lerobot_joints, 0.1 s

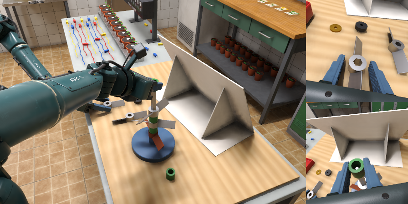R joints 106 -2 -118 82 40 -25 -96, 563 192 274, 59 64 -50, 73 -68 0, 26. L joints -23 71 -29 116 -36 -45 -70, 387 406 28, 85 18 -50, 20 -98 -1, 48. Torso joints 505. Camera 525 -356 656, 5 77 -63, 100 -6 0
{"right_j1.pos": 105.7, "right_j2.pos": -1.6, "right_j3.pos": -117.8, "right_j4.pos": 81.7, "right_j5.pos": 40.4, "right_j6.pos": -25.1, "right_j7.pos": -96.2, "right_grip.pos": 23, "left_j1.pos": -22.9, "left_j2.pos": 71.2, "left_j3.pos": -29.4, "left_j4.pos": 115.7, "left_j5.pos": -36.3, "left_j6.pos": -45.3, "left_j7.pos": -70.4, "left_grip.pos": 43, "t1.pos": 505.0}

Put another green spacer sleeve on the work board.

{"right_j1.pos": 109.2, "right_j2.pos": -1.9, "right_j3.pos": -118.4, "right_j4.pos": 82.3, "right_j5.pos": 44.7, "right_j6.pos": -24.2, "right_j7.pos": -97.3, "right_grip.pos": 0, "left_j1.pos": -22.9, "left_j2.pos": 71.2, "left_j3.pos": -29.4, "left_j4.pos": 115.7, "left_j5.pos": -36.3, "left_j6.pos": -45.2, "left_j7.pos": -70.4, "left_grip.pos": 43, "t1.pos": 505.0}
